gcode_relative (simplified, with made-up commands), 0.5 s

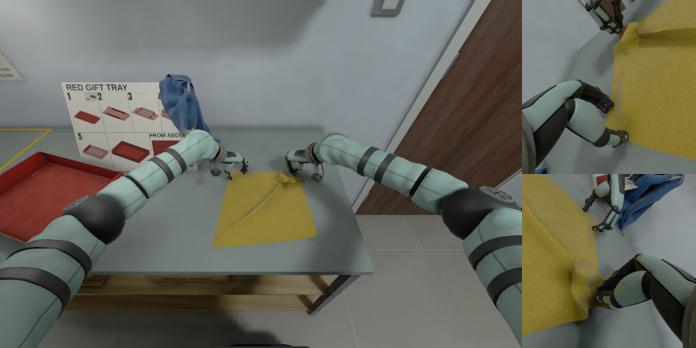R 663 -109 816, 18 0 -98, 58 81 10, 0, tips 14 31 105, 18 40 105, 7 40 107. L 667 87 793, 0 0 -100, -61 80 0, 42, tips 13 -12 104, 18 -67 105, 3 -66 105. Base. Head 0 36. Camera 179 0 1315, 68 0 -73, 0 -100 0

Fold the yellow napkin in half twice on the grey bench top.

T1 G91 G1 X-0.4 Y-0.1 Z0.3
T2 G91 G1 X-0.1 Y0.0 Z-4.9 A0.0 B0.0 C0.0 S42.6
T2 M100 (middle) 1.1 -0.6 -0.6
